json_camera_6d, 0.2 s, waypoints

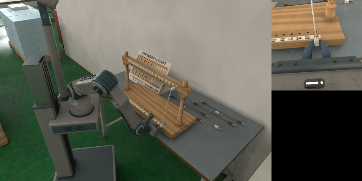R 149 241 1289, 66 12 74, 64 42 -64, 24. Base. Camera 977, 0 -83 -55
{"arm": {"position": [0.149, 0.241, 1.289], "rotation": [0.393, -0.897, -0.202, 0.639, 0.424, -0.642], "gripper": 0.024}, "base": [0.000, 0.000, 0.000]}

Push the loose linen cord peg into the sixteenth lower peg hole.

{"arm": {"position": [0.159, 0.242, 1.298], "rotation": [0.391, -0.898, -0.204, 0.634, 0.423, -0.648], "gripper": 0.024}, "base": [0.000, 0.000, 0.000]}
